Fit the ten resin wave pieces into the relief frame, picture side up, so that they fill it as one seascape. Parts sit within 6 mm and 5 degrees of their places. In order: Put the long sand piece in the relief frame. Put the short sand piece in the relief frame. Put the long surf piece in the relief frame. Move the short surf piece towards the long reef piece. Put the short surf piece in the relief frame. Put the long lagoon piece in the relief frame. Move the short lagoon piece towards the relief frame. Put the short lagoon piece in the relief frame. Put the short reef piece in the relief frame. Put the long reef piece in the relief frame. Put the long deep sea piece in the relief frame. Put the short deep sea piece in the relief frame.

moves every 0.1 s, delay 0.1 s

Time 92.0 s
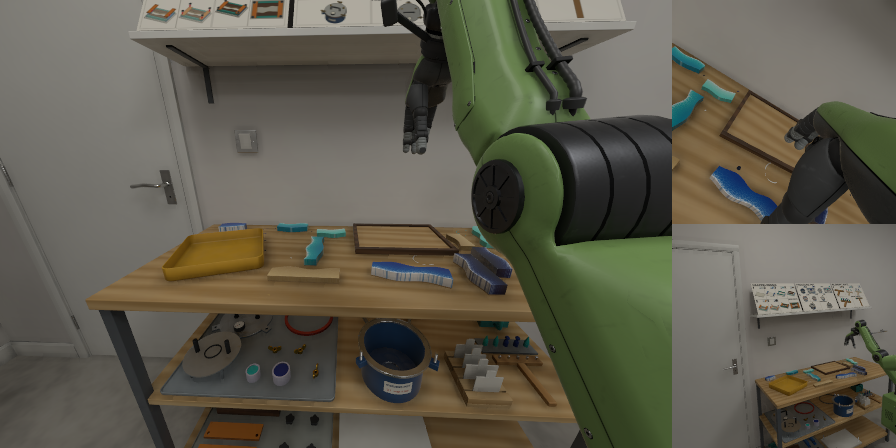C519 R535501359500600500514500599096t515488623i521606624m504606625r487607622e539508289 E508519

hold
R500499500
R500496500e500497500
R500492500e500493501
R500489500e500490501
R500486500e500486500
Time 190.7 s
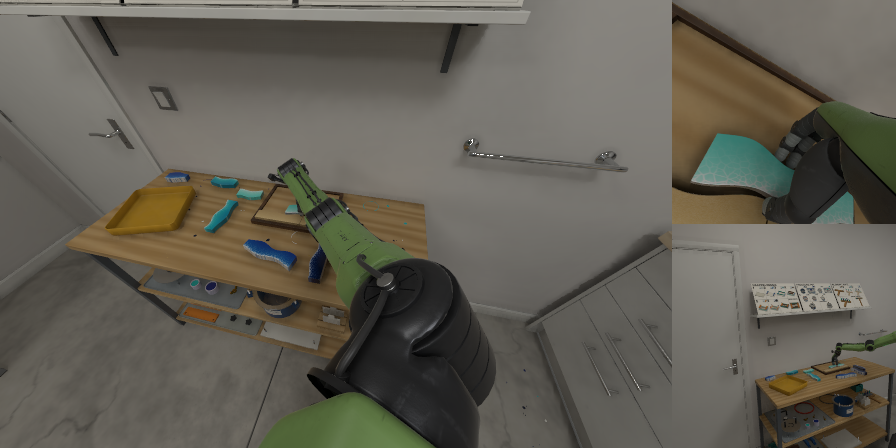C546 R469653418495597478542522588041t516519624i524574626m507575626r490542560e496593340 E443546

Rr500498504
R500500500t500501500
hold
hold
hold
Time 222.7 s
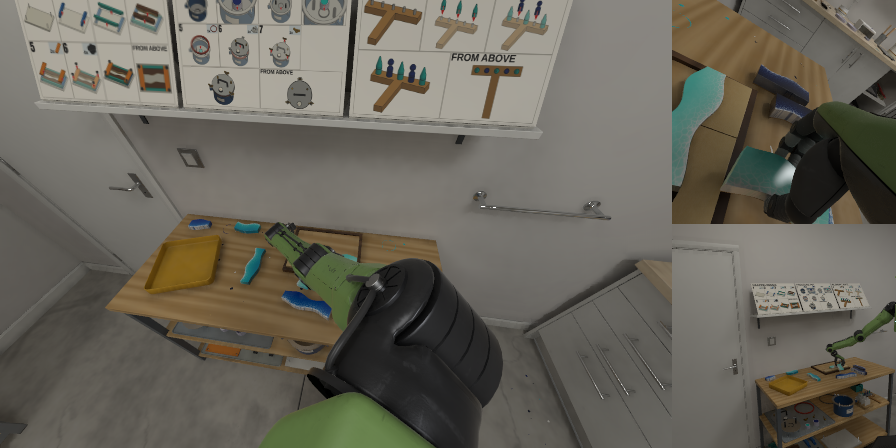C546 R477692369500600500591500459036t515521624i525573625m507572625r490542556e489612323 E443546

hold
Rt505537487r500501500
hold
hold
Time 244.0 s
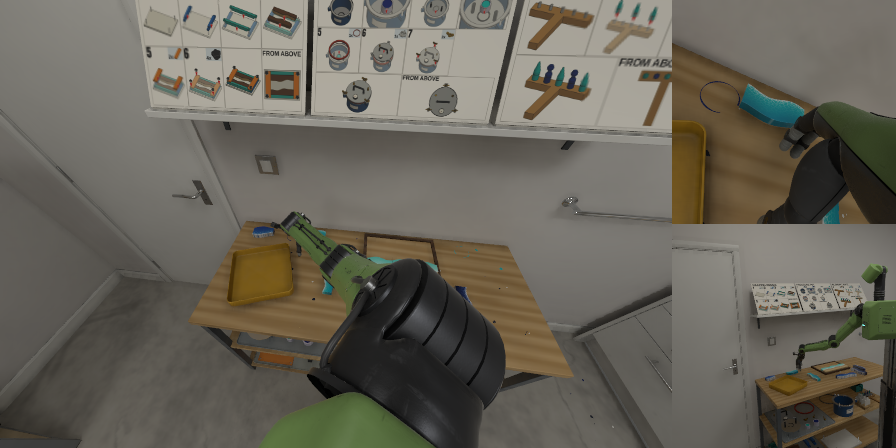C546 R467689398491598483542519589072t515503624i523590625m506590626r490540566e504616325 E443546

R512503492498517499500
R513503490498517499500
R513504490498518499500
R513504490498518499500
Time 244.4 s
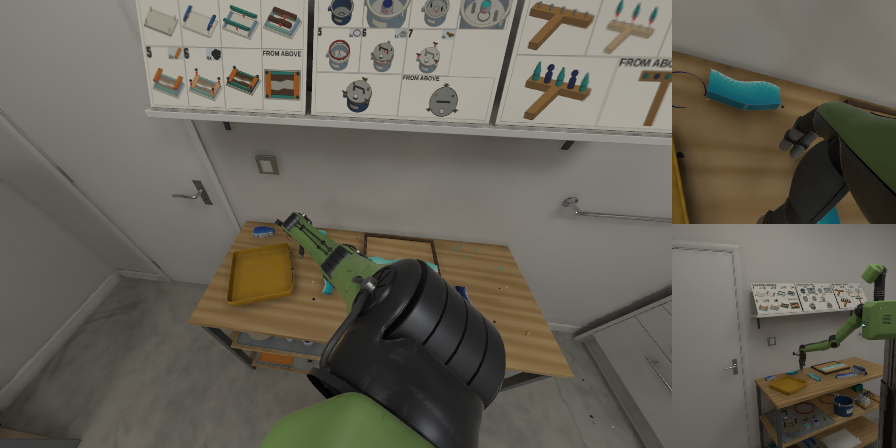C546 R472690394487598483563522575072t515503624i523590625m506590626r490540566e505616324 E443546

R513504490499518498500
R513503490499518498500
R513502489500518497500
R513502489500517497500
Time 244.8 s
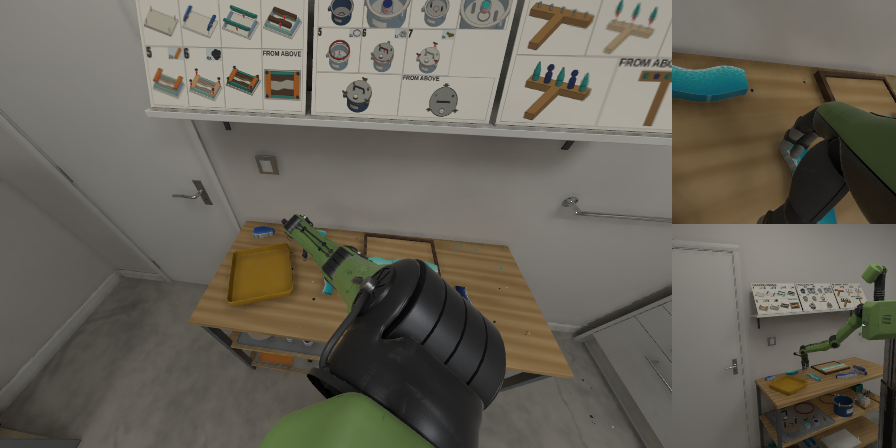C546 R478692391485598485580521556072t515503624i523590625m506590626r490540566e505617324 E443546

R513503489500517497500
R513503489500517496500
R512502489501517496500
R512502488501517496500
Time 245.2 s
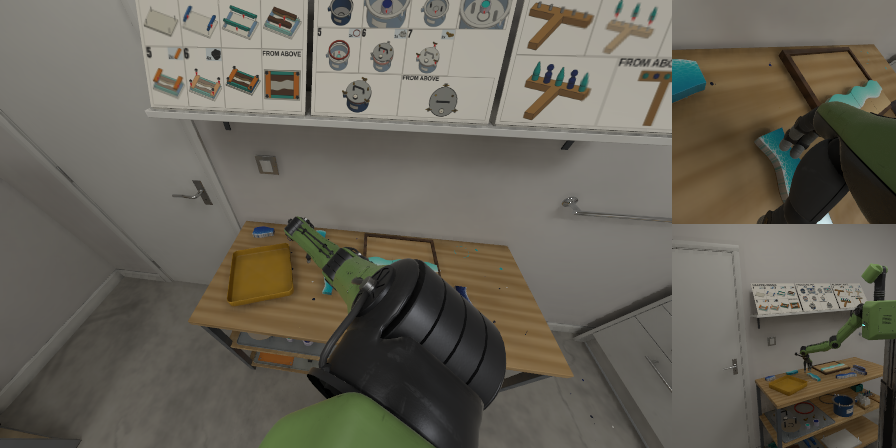C546 R483693387486598489592517534072t515503624i523590625m506590626r490540566e506618323 E443546

R512502488501517495500
R513502488502517495500
R513501488502517495500
R513501486502517494500
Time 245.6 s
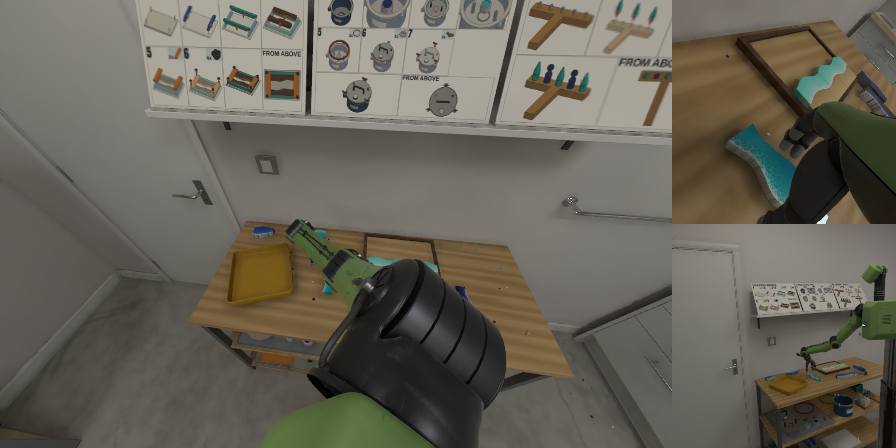C546 R488694382490599494599511511072t515503624i523590625m506590626r490540566e506618323 E443546

R511500487502515494500
R510500489502513495500
R508500492502509496500
R505501493501507497500
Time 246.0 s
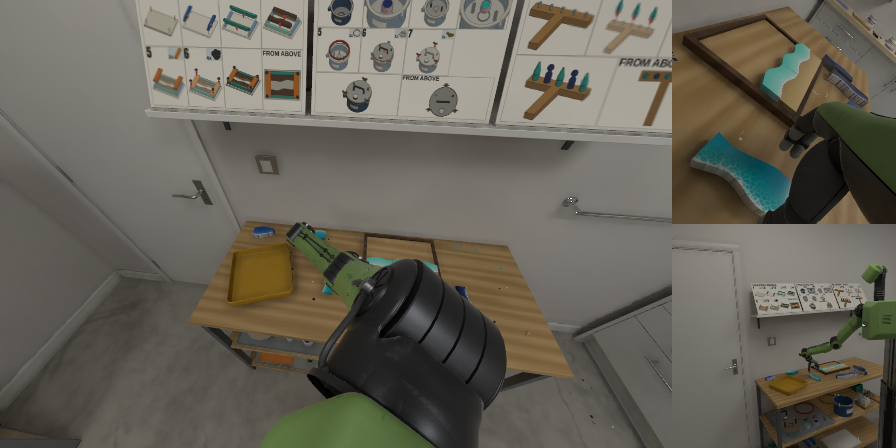C546 R493694378497600499599503490072t515503624i523590625m506590626r490540566e506619322 E443546

R503501496
hold
hold
hold
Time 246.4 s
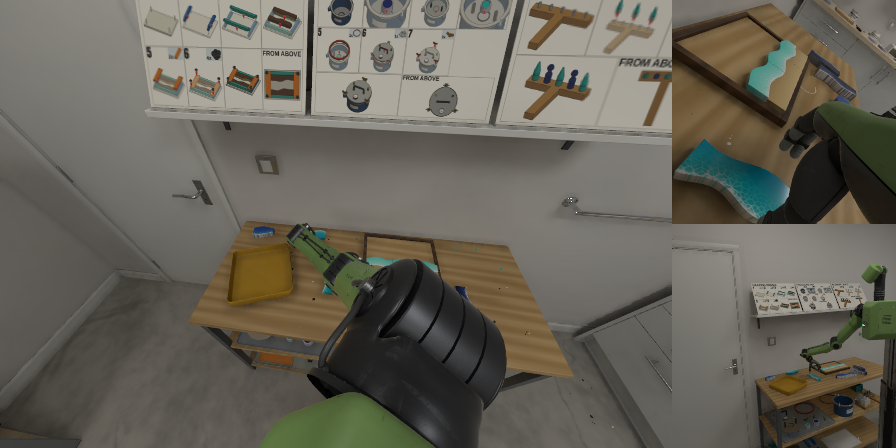C546 R495694376500600500599500484072t515503624i523590625m506590626r490540566e506619321 E443546

R500502500
R500509500e500509500
R499517499e500518500
R499524499e500523500
R499524501e499522500
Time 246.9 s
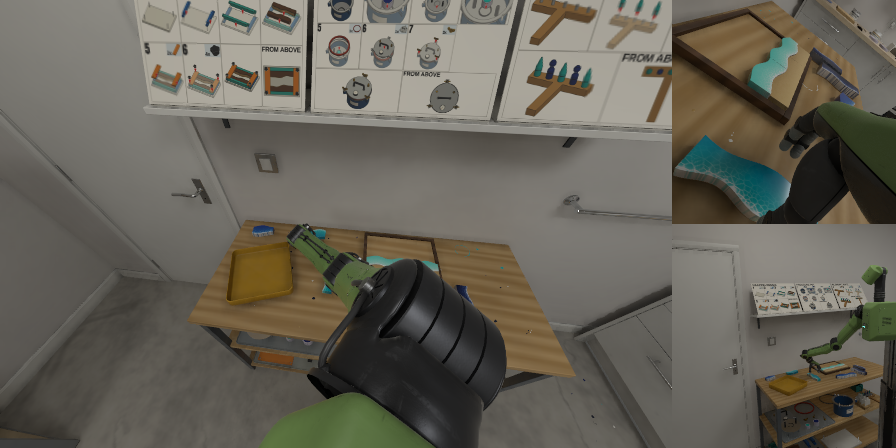C546 R495695376500600500599500484072t515503624i523590625m506590626r490540566e506619321 E443546

R500522501e501523500
R500514500e502518500
hold
hold
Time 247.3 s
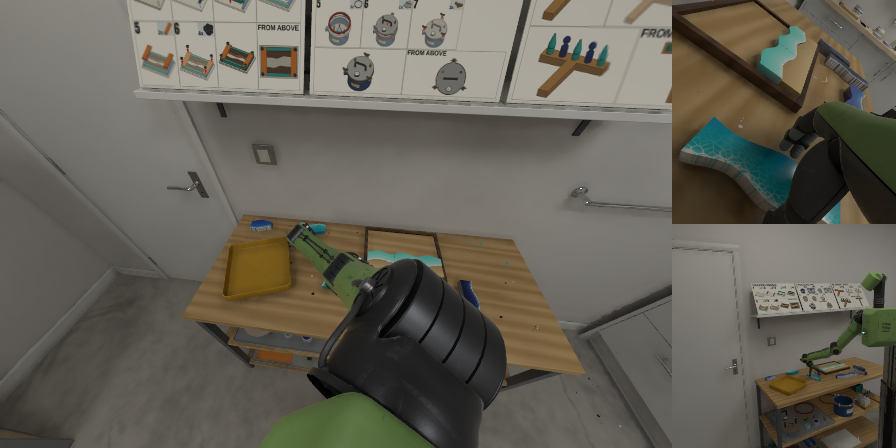C546 R495695376500600500599500484072t515503624i523590625m506590626r490540566e506619321 E443546

hold
hold
hold
R500500500t500507500i500492500m500493500
Rt500512500i500488500m500488500
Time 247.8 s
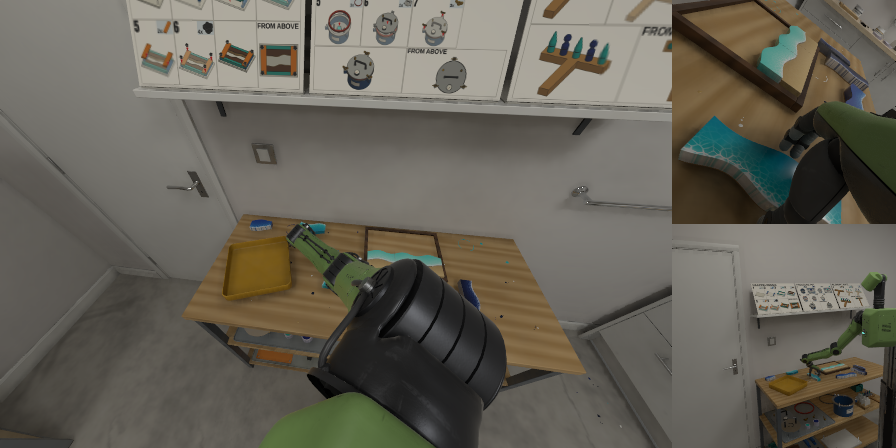C546 R495695376500600500599500484071t515503624i523590625m506590626r490540566e506619321 E443546

Rt500511500i500488500m500488500
Rt500511500i500490500m500490500
Rt501503500i500498500m500497499
Rt502520497i499492499m500491497r500500498
Rt503535492i499485497m499485495r500500497
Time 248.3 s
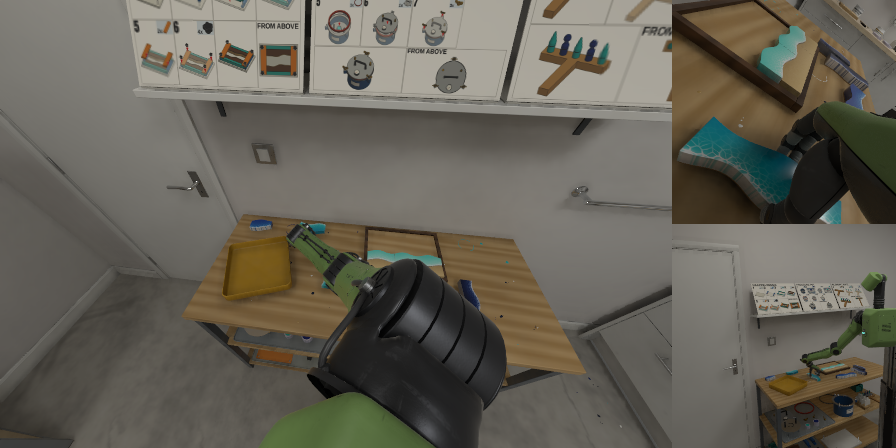C546 R495695376500600500599500484052t515511625i524578626m506579626r490540566e506619321 E443546

Rt503540489i499482496m499481494r500500497
Rt503541487i498479495m499478493r500500497
Rr500500497
Ri498479495r500500497
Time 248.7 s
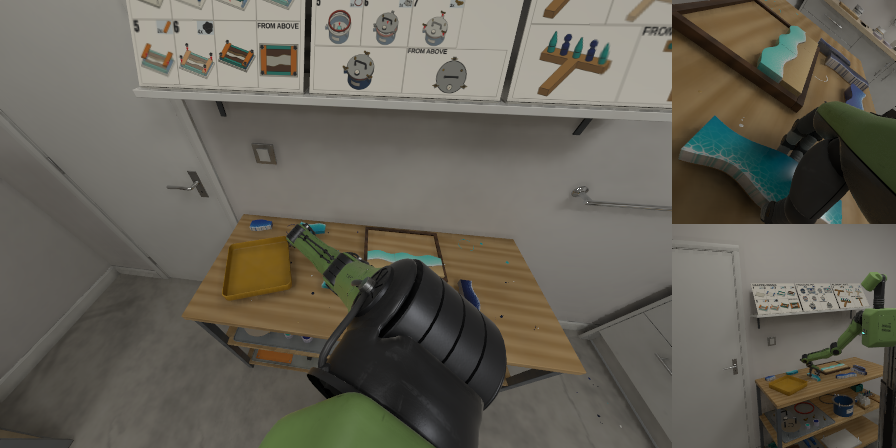C546 R495695376500600500599500484049t515514624i524578625m506579625r490540562e506619321 E443546

Rr500501497
Rt503539489i499479496m500479494r500501497
Rt503537490i499480496m500480494
Rt502535491i498482497m500481495r500501498
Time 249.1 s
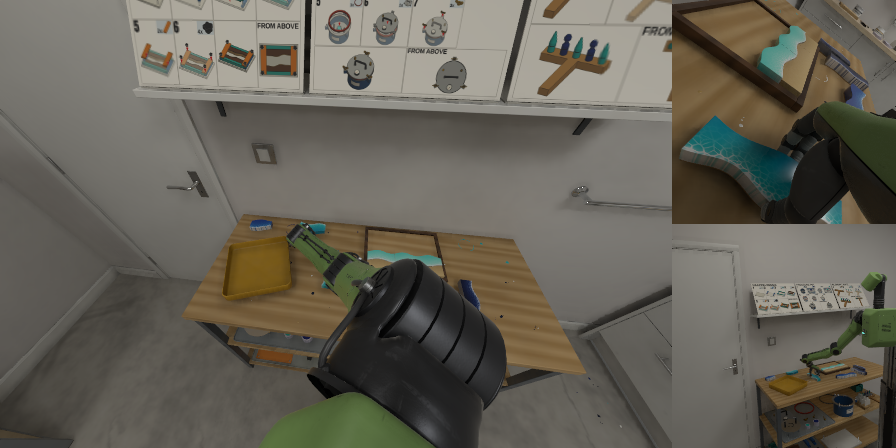C546 R495695376500600500599500484049t515514624i524578625m506578625r490541558e506619321 E443546

Rt502533492i498483497m500482495
Rt502532492i498484497m500483495r500501499
Rt502530493r500501499
hold
R500498500t502531493
R500492500t502533492i498483497e500493500
R500483500e500484500
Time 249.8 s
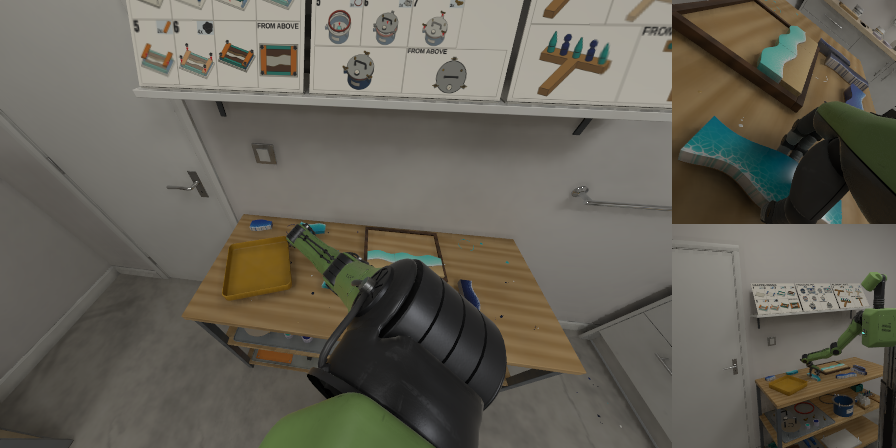C546 R495694376500600500599500484049t515514624i524578625m506579625r490543555e506619321 E443546

R500474499e501478500
R500471499t502534491i499482496m499482495e502477499
R500472499e502477500
R500478500e499477500
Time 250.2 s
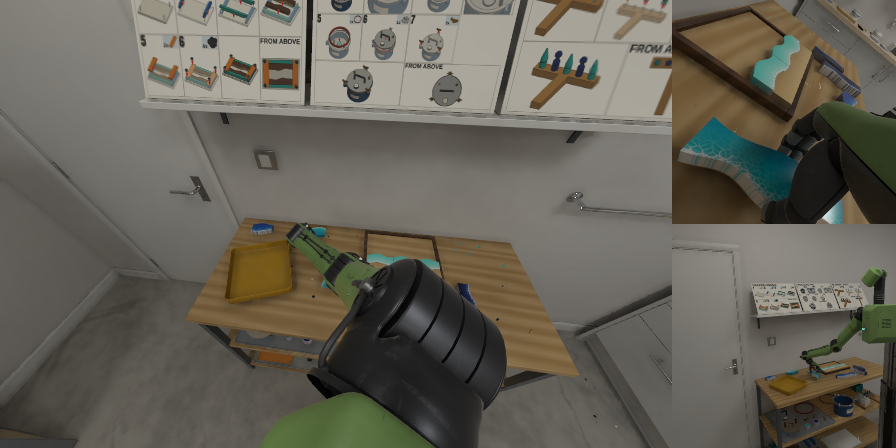C546 R495694376500600500599500484049t515514624i524578625m506579625r490543555e507620321 E443546

R500486500e498482500
hold
hold
hold
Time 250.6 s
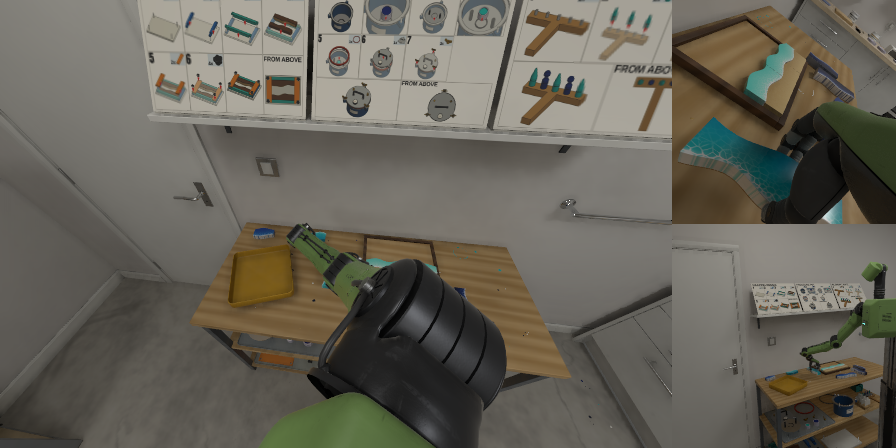C546 R495695376500600500599500484049t515514624i524578625m506579625r490543555e506619321 E443546

hold
hold
B500500498
B500500492
B500500482
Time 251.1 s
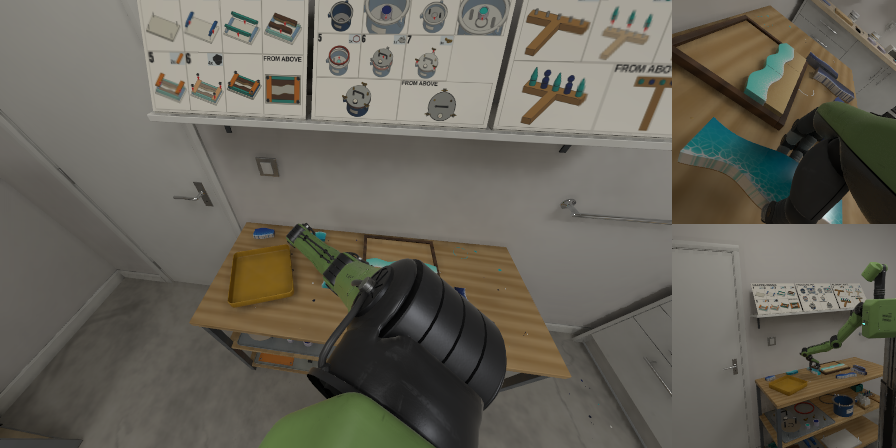C546 R495694376500600500599500484049t515514624i524578625m506579625r490543555e506619321 E443546

B500500471
R502499500 B500500462
B500500453
B500500444
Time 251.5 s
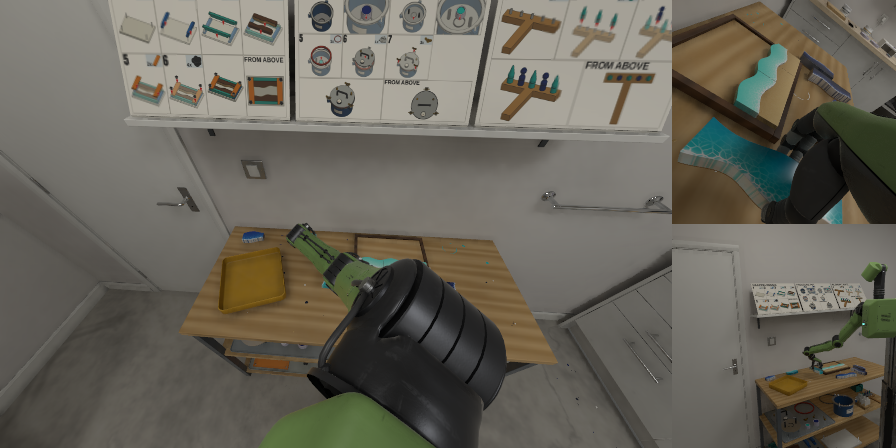C546 R495694376500600500599500484049t515514624i524578625m506578625r490543555e506619321 E443546

B500500436
R500500500 B500500429
R501500500 B500500424
B500500420
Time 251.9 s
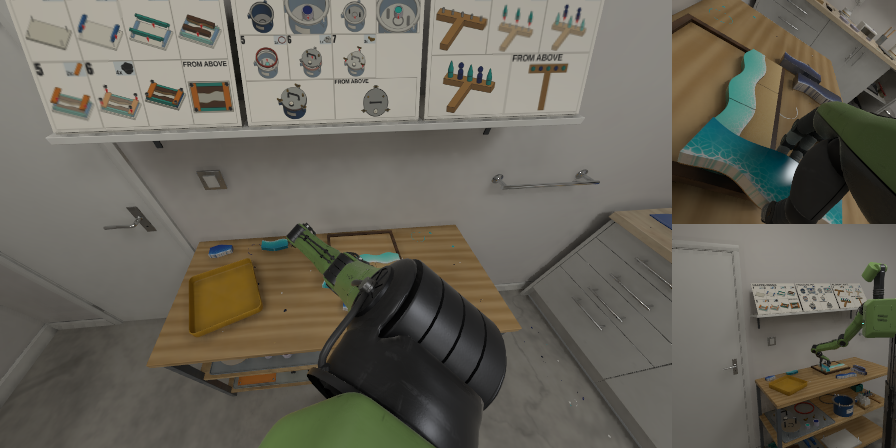C546 R495694376500600500599500484049t515514624i524578625m506578625r490543555e506619321 E443546

B500500416
B500500414
B500500413
B500500414
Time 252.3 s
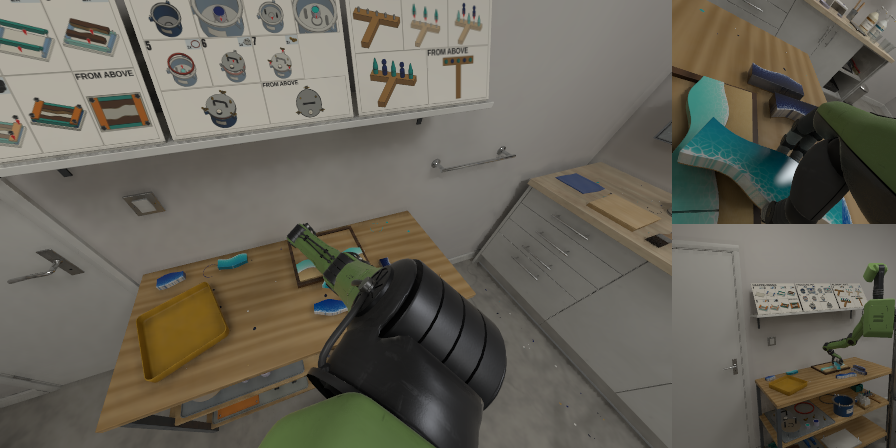C546 R495695376500600500599500484049t515514624i524578625m506578625r490543555e506619321 E443546

B500500415
B500500418
B499500422
B499500429
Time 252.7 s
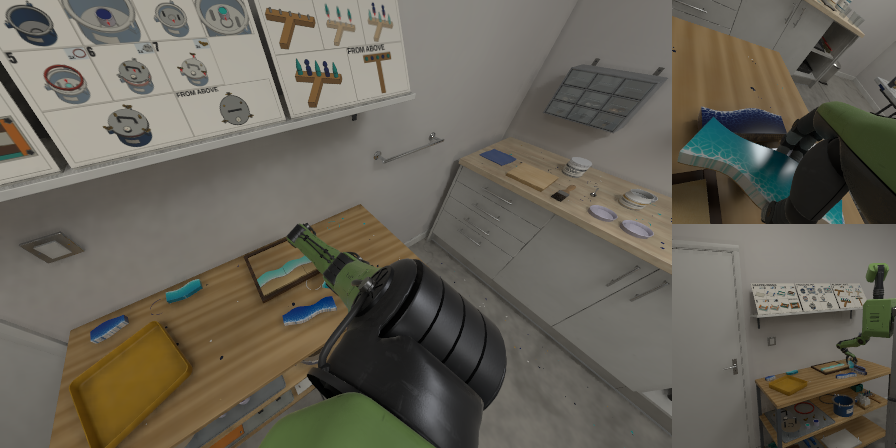C546 R495695376500600500599500484049t515514624i524578625m506578625r490543555e506619321 E443546

B500500435
B500500443
R499499499 B500500450
B500500459
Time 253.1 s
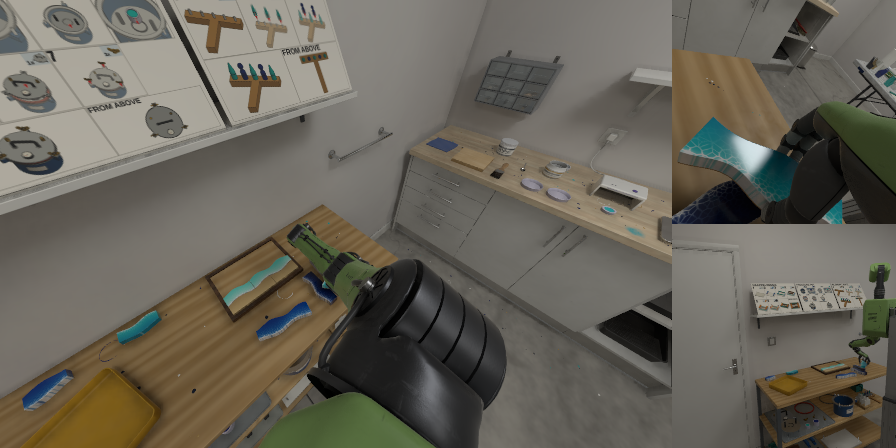C546 R495695376500600500599500484049t515514624i524578625m506578625r490543555e506619321 E443546

R499498499t504534492i497483497m500482495 B500500469
B500500479
B500500490
R499499499
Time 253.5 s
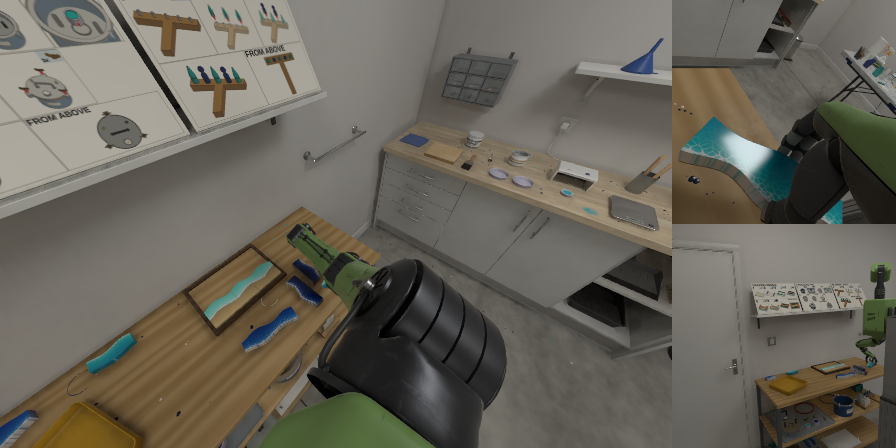C546 R495694376500600500599500484049t516514624i523578625m506578625r490543555e506619321 E443546

Rt502535491i499482496
hold
hold
hold
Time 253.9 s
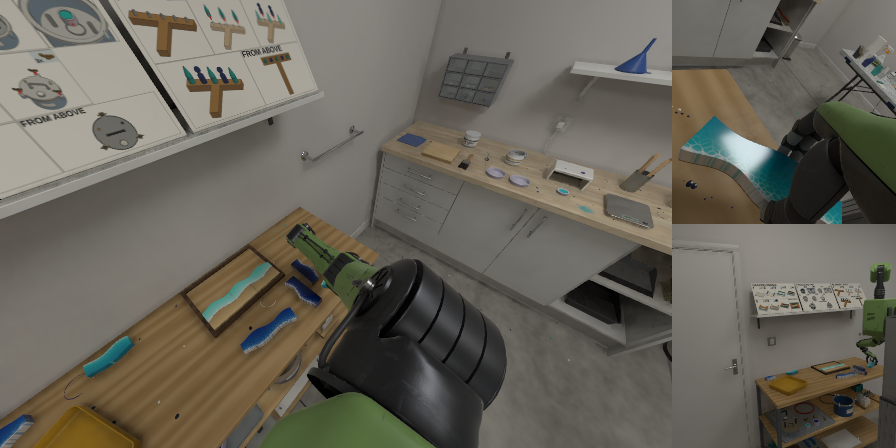C546 R495694376500600500599500484049t516514624i523578625m506578625r490543555e506619321 E443546

hold
hold
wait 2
Rt501535491
R498499500
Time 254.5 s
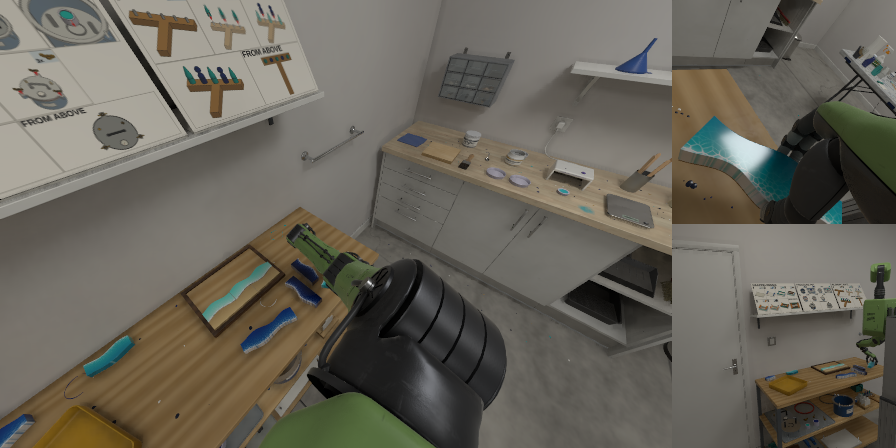C546 R495694376500600500599500484049t516514624i523578625m506578625r490543555e506619321 E443546

R493498500499497502500
R487498501498493504500
R479496502496489505500
R473494502495487507500
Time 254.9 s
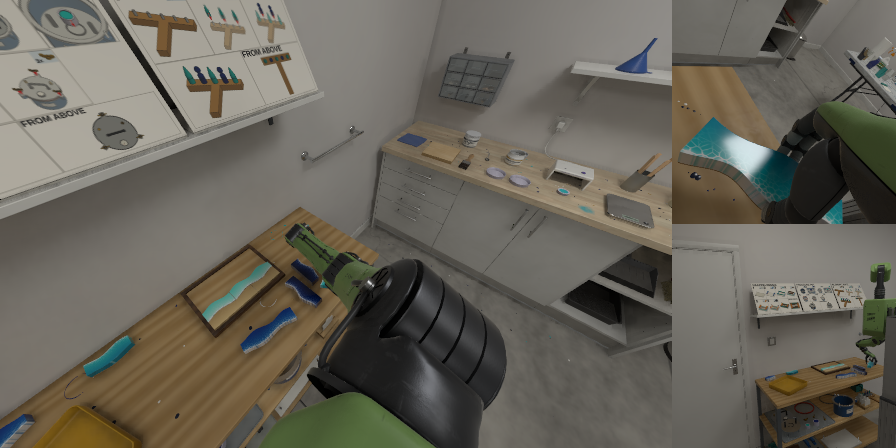C546 R492694376498600498599502488049t514514624i523578625m506578625r490543555e505619321 E443546

R471493504495485507500
R472494504495485507500
R473494505496485507500
R473494504496484507500
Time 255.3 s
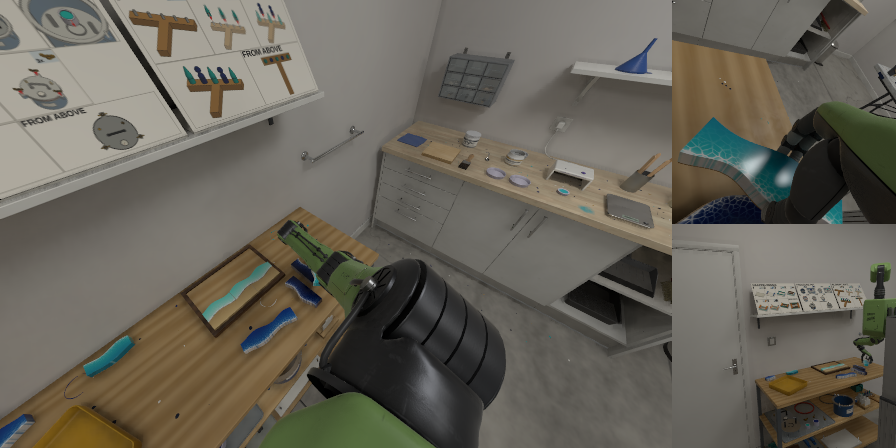C546 R481692377489599490599511507049t514514624i523578625m506578625r490543555e502618321 E443546

R473495504496484507500
R472495504496484507500
R473494502497484506500
R473492500497484506500
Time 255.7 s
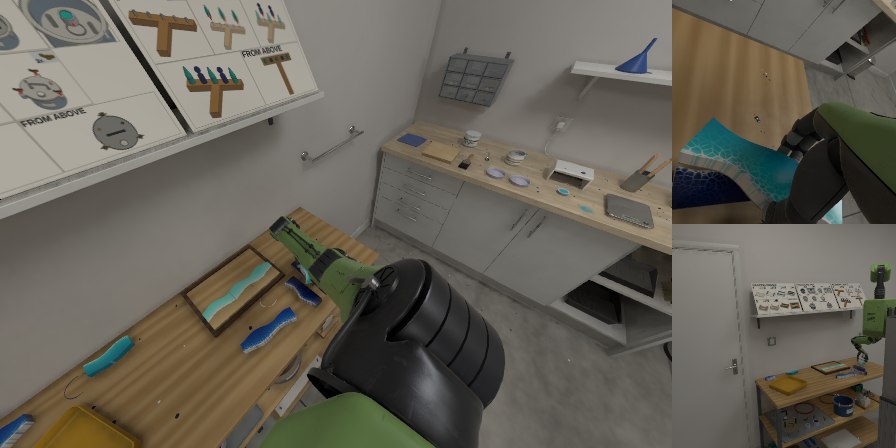C546 R470690379483597481593522528049t514514624i523578625m506578625r490543555e497616322 E443546

R474493499498484506500
R475493500498484506500
R475493500498483505500
R474492500498483505500
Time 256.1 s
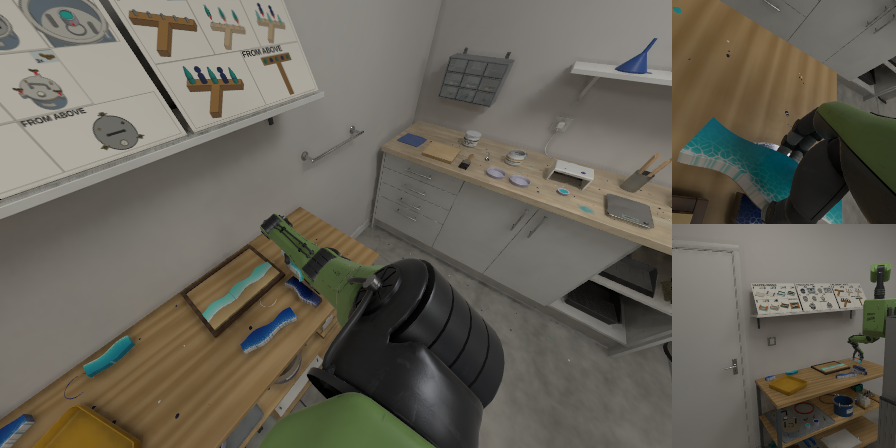C546 R459687378481594473583530548049t514514624i523578625m506578625r490543555e493615322 E443546

R473494498498483505500
R473494497499484505500
R474493496499484505500
R473492496499483505500
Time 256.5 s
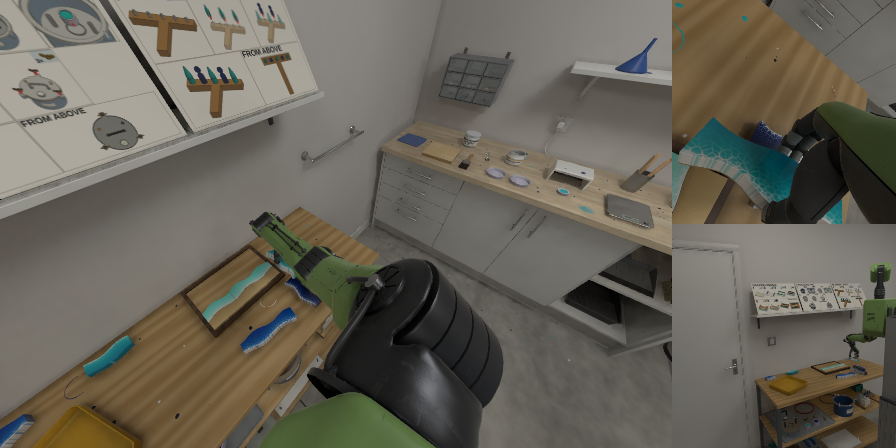C546 R449685377482592466567537565049t514514624i523578625m506578625r490543555e489614321 E443546

R473491496499483505500
R474492496500483504500
R474491496500483504500
R475491495500483504500
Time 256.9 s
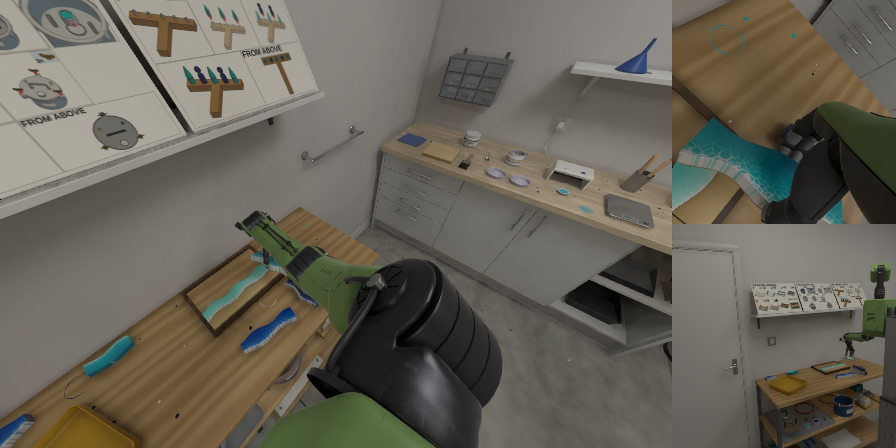C546 R438681375485591461547541578049t514514624i523578625m506578625r490543555e484612320 E443546

R476491494501483504500
R475491493501483504500
R474491492501483504500
R474491493501483504500
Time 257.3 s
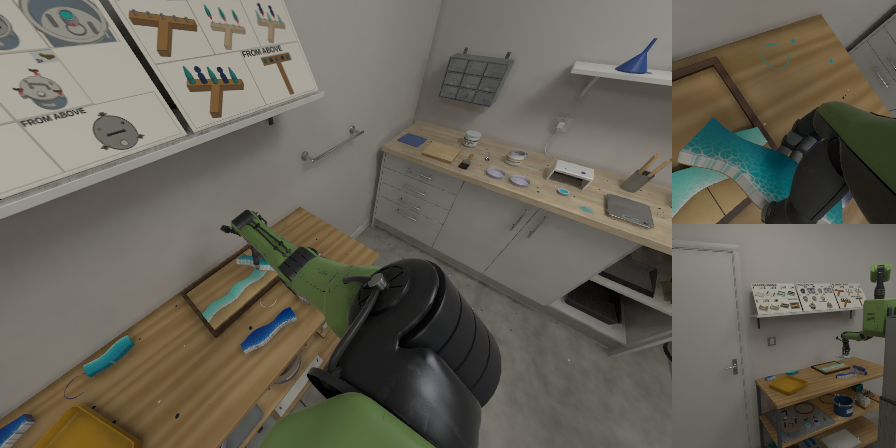C546 R428678373490591459524542587049t514514624i523578625m506578625r490543555e480611319 E443546

R474491492502483503500
R474490493502483504500
R475491492502483503500
R476491491502483503500
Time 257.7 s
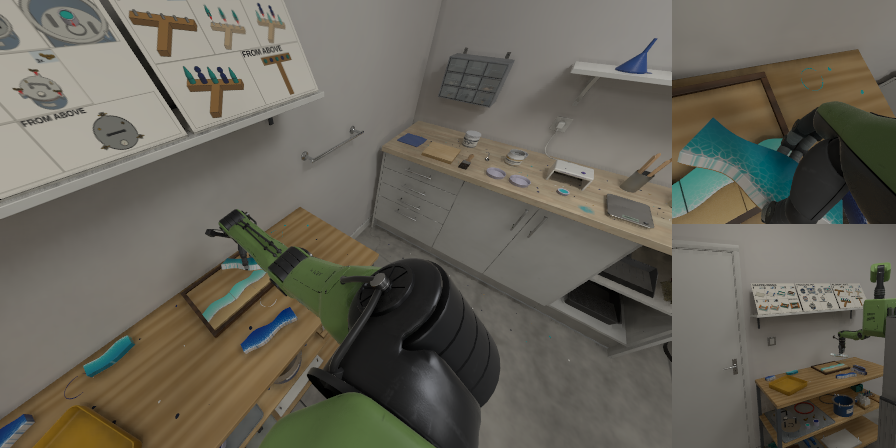C546 R418674370496591460501540592049t514514624i523578625m506578625r490543555e476609317 E443546

R476490491503483503500
R477490491503484503500
R476489491503484503500
R476489491504483503500
